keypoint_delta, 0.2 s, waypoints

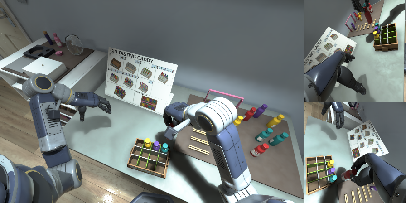R 74 478 270, 0 100 0, -48 0 87, 15, tips 15 31 125, 24 61 126, 6 62 125, -11 42 56, -22 42 51. L -249 527 351, 0 100 0, -92 0 -39, 96, tips 15 12 123, 21 -106 124, 4 -106 125, -13 -107 122, -28 -104 102. Base. Camera 710, 0 78 63, 100 0 0

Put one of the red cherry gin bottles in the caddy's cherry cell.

R453500500492499514504499487t502511497i499495498m500495498r500500500l501499501 L500500500 B500500500
